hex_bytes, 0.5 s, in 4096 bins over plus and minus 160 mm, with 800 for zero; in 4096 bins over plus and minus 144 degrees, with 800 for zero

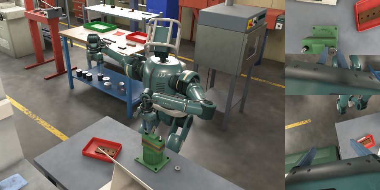R -300 702 1554, 0 100 0, 76 0 -65, 110. L 25 866 1140, 1 100 0, -61 0 79, 28. Base. Camera 1867, 0 50 87, 100 0 0

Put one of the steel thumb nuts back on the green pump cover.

8008008008008008000007FB80480280680386A9DE800800800
